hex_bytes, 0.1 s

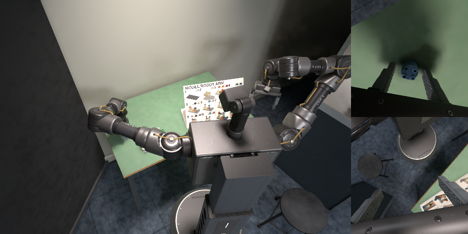R 446 852 818, -4 98 -21, -98 0 20, 110. L -322 1261 923, 0 100 -1, 15 1 99, 54. Base. Camera 2022, 1 76 65, 100 -1 0

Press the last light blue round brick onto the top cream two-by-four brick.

800800800800800800000800800800800800800812800800800
